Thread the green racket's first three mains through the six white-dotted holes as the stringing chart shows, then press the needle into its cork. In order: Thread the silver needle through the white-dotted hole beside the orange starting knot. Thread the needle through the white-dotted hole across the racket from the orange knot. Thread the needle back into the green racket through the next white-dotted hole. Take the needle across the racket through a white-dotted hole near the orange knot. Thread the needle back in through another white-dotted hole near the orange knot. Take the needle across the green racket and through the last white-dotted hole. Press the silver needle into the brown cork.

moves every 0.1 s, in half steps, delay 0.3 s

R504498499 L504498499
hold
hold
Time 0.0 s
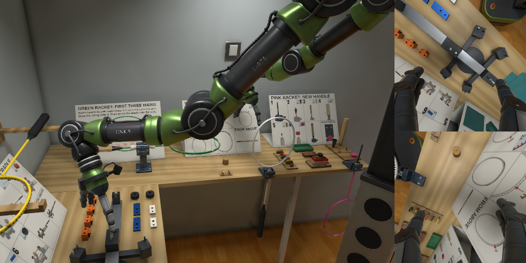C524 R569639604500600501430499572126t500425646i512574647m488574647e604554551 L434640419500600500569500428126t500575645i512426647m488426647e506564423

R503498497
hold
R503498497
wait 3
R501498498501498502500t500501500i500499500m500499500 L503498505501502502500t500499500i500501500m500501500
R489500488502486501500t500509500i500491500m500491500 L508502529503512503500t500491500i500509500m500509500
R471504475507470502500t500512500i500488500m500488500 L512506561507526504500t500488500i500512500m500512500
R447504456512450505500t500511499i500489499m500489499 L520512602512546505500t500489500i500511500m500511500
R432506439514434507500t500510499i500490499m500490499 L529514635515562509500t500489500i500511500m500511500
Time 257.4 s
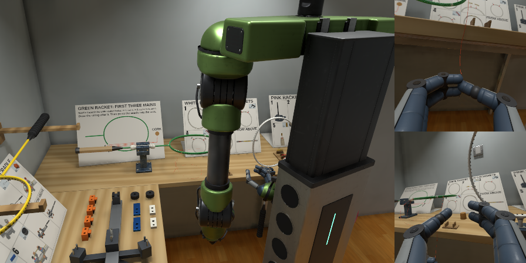C524 R566670529457471586589500545029t500476645i512522646m488522646e659630526 L533715540491500600600500509000t500505628i512495630m488496630e517646432

L499512498
L499512498
L500510500
L500512500
L500512500
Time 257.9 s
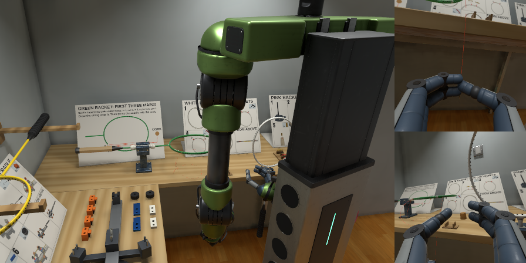C524 R566670529457471586589500545029t500476645i512522646m488522646e659630526 L533717540491500600600500509000t500505628i512495630m488496630e518646435

L499514498
L499512498
L499510498
hold
hold
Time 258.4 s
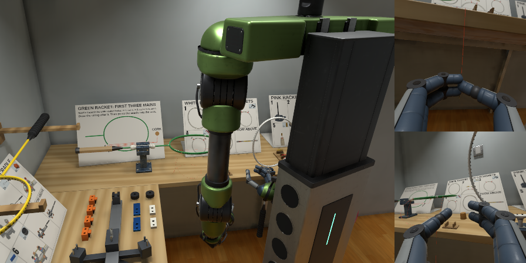C524 R566670529457471586589500545029t500476645i512522646m488522646e659630526 L533720540491500600600500509000t500505628i512495630m488496630e518646439

hold
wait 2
L499496498
L499490496500502500500
L500482494
L499476490500504500500
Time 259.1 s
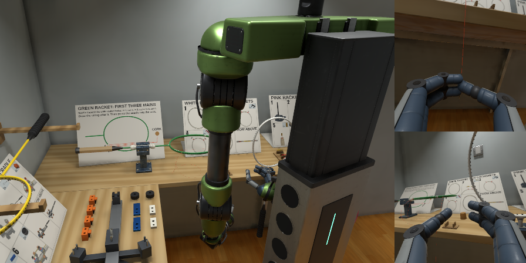C524 R566670529457471586589500545029t500476645i512522646m488522646e659630526 L533721540491500600600500509000t500505628i512495630m488496630e518646441

L500472485500504500500
L501472479500506500500
L502472477
L501474473500506500500
L500478475
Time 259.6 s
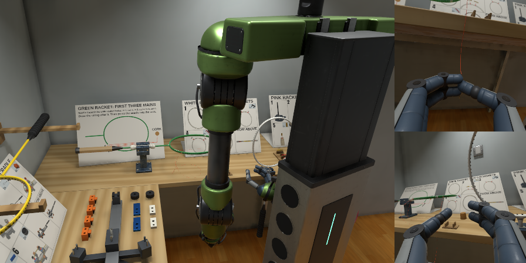C524 R566670529457471586589500545029t500476645i512522646m488522646e659630526 L533717539493500600600500507000t500505628i512495630m488496630e518646435

L501484479
L501490487
L500496492502502499500
hold
hold
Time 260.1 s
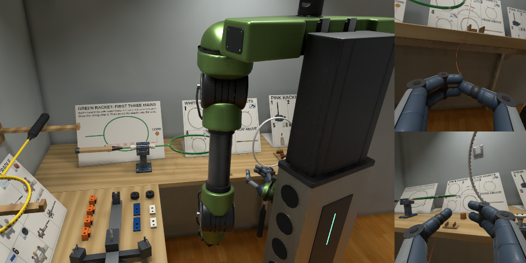C524 R566670529457471586589500545029t500476645i512522646m488522646e659630526 L533713534496501600600500504000t500505628i512495630m488496630e518645426

hold
hold
R499498498 L499496498
R499492498e499492498 L499490498e499490498
R499480498e499480498 L499480498e499480498
R500468500e499468498 L500468500e500468500
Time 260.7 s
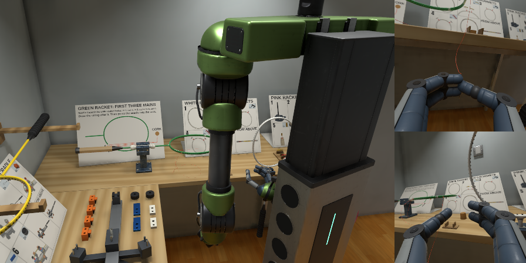C524 R566670529457471586589500545029t500476645i512522646m488522646e659630526 L533712534497500600600500503000t500505628i512495630m488496630e518645425

R500456500e502456499 L500456500e500456500
R500444500e502448501 L500444500e499448496
R499432498e505440503 L499434498e499442488
R499434498e503440503 L499434498e499442490
R499434498e503440503 L499436498e500442492
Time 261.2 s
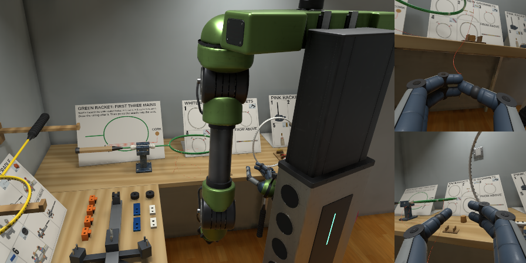C524 R566665529457471586589500545029t500476645i512522646m488522646e659626526 L533707534497500600600500503000t500505628i512495630m488496630e518641425

R499442498e500444500 L500442500e499444498
R499444498e500444500 L499444498e499444498
R499446498e498446499 L499446498e500444500
R499444498e500444500 L499444498e499444498
R499444498e500444500 L499444498e500444500
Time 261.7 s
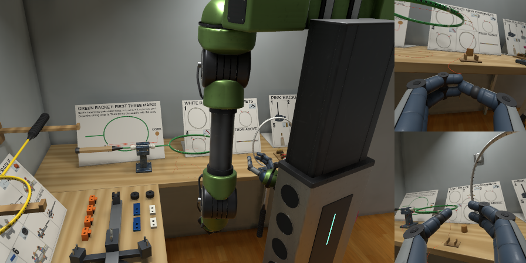C524 R566653529457471586589500545029t500476645i512522646m488522646e660614527 L533695534497500600600500503000t500505628i512495630m488496630e518630424

R499444498e499444498 L500444500e499444502
R500442500e500442500 L500442500e500442500
R500444500e499442498 L500444500e499442502
R500442500e500442500 L499442498e499442498
R499444498e500444500 L499444498e500442500
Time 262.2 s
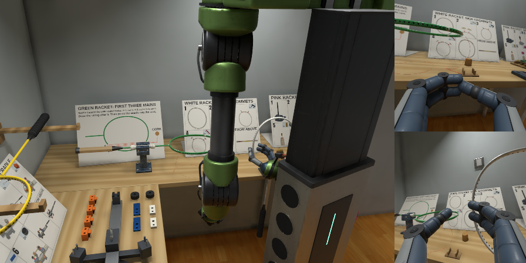C524 R566642529457471586589500545029t500476645i512522646m488522646e660604527 L533684534497500600600500503000t500505628i512495630m488496630e518619423

R499442498e500444500 L499442498e499442498
R499444498e498444501 L499444498e500444500
R499444498e498444501 L500444500e500444500
R499444498e500444500 L500444500e500444500
R499444498e500444500 L500444500e500444500
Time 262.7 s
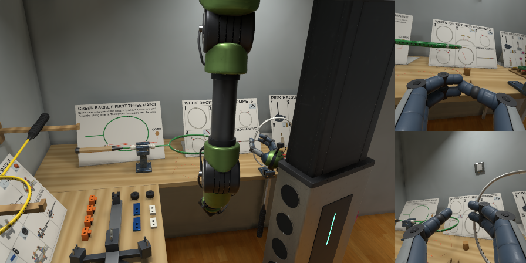C524 R566631529457471586589500545029t500476645i512522646m488522646e660593527 L533673534497500600600500503000t500505628i512495630m488496630e518608424

R499444498e500444500 L499444498e500444500
R499444498e500444500 L499444498e500444500
R499444498e500444500 L499444498e500444500
R499444498e500444500 L499444498e500444500
R499446498e498444499 L499446498e499444502
